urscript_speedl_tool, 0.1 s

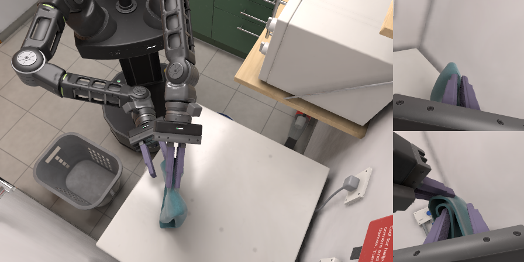R -84 729 250, 33 -19 -93, -91 19 -36, 36. L -48 686 200, -8 41 -91, -96 -27 -4, 8. Camera 1810, 1 90 44, 100 -1 0

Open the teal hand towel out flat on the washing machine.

speedl(in_tool([0.019, -0.010, 0.018, 0.01, -0.05, -0.01]), a=5) # right
rq_move(172) # right
speedl(in_tool([0.000, 0.000, 0.000, 0.00, 0.00, 0.00]), a=5) # left
rq_move(241) # left
